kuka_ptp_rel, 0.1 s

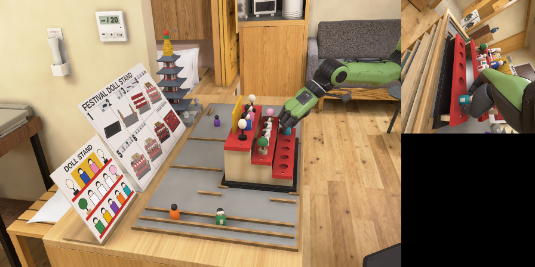R joints 0 11 102 -57 -26, 516 -264 81, 19 -44 -88, 93 36 3, 9, tips 15 30 124, 15 65 125, 7 44 68, -10 41 60. Torso joints 900. Base. Camera 1096 612 592, -28 -85 -45, -94 35 -7

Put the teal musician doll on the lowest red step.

PTP_REL {A1 -0.05, A2 -0.15, A3 -0.11, A4 0.16, A5 -0.10}
GRIP(8.6)
SET_thumb({thumb_x 1.0, thumb_y -3.0, thumb_z 0.0})
SET_index({index_x 0.0, index_y 1.0, index_z 0.0})
